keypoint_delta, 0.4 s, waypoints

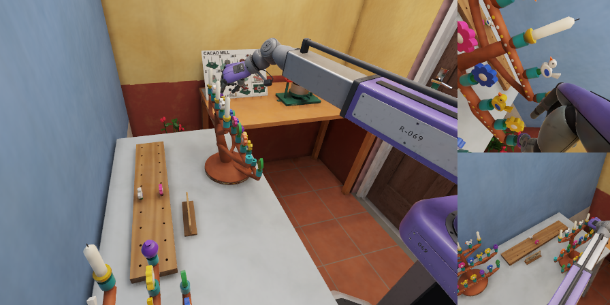R 11 378 913, -19 84 51, -97 -7 -25, 12, tips 15 25 122, 15 71 123, 6 35 83, -8 29 74, -18 31 65. Base. Camera 1468, 2 60 80, 100 -4 0

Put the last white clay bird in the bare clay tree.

R502434458504501502496500500t499500500i500500500m500502503r500502504l500501505 B500501500
